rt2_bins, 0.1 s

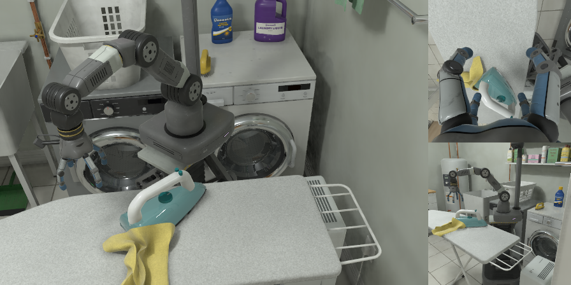R 77 -447 1072, 2 0 -100, 5 100 1, 112, tips 0 -63 124, 63 0 124, 0 63 124, -63 0 124. Camera 891 -880 1816, -51 61 -61, 78 63 -3

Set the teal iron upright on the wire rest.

0 133 136 128 131 121 118 37 128 128 129 132 128 129 128 132 129 124 128 129
